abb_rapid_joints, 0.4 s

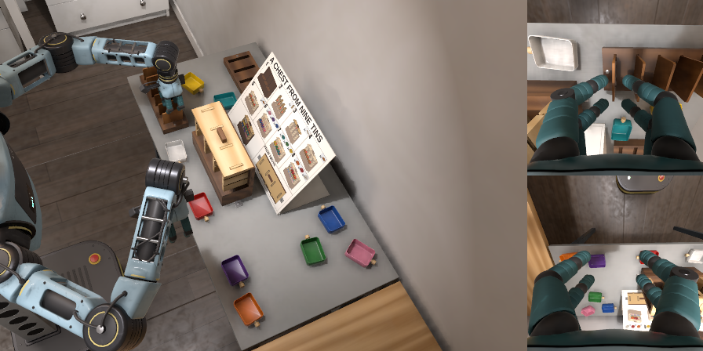R joints 103 57 -78 110 105 -109 -34, 423 -230 291, 0 0 -100, 0 100 0, 60, tips 19 -38 131, 19 38 131, -19 38 131, -19 -38 131. L joints 75 40 -72 74 77 -95 -58, 568 256 110, -1 0 -100, -1 100 0, 17, tips 19 17 131, 19 -16 131, -19 -17 131, -19 17 131. Torso joints 654. Base. Camera 341 -724 1352, 27 43 -86, 91 -41 8
T_ROB_R: MoveAbsJ [103.3,57.0,-78.2,109.6,105.2,-108.7,-34.2], vmax, fine, tool0;
T_ROB_R: g_MoveTo 60.0;
T_ROB_R: Set_thumb [18.6,-38.3,131.1];
T_ROB_R: Set_index [18.6,37.9,130.9];
T_ROB_R: Set_middle [-18.6,37.8,130.6];
T_ROB_R: Set_ring [-18.6,-37.9,130.6];
T_ROB_L: MoveAbsJ [75.1,39.8,-71.6,73.5,76.7,-94.9,-58.0], vmax, fine, tool0;
T_ROB_L: g_MoveTo 17.1;
T_ROB_L: Set_thumb [18.6,16.9,131.3];
T_ROB_L: Set_index [18.6,-16.4,131.1];
T_ROB_L: Set_middle [-18.6,-16.8,130.9];
T_ROB_L: Set_ring [-18.6,17.0,130.8];
Set_torso [654.4];
Set_base [0.0,0.0,0.0];

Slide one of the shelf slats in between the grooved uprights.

T_ROB_R: g_MoveTo 60.2;
T_ROB_R: Set_thumb [18.6,-37.8,130.9];
T_ROB_R: Set_index [18.6,37.7,130.9];
T_ROB_R: Set_middle [-18.6,37.7,130.7];
T_ROB_R: Set_ring [-18.6,-37.7,130.7];
T_ROB_L: MoveAbsJ [72.3,40.0,-72.2,74.1,75.5,-91.7,-58.1], vmax, fine, tool0;
T_ROB_L: g_MoveTo 7.9;
T_ROB_L: Set_thumb [18.6,11.9,131.3];
T_ROB_L: Set_index [18.6,-11.4,131.1];
T_ROB_L: Set_middle [-18.6,-11.8,130.9];
T_ROB_L: Set_ring [-18.6,13.0,130.8];
Set_base [-0.1,0.0,0.0];
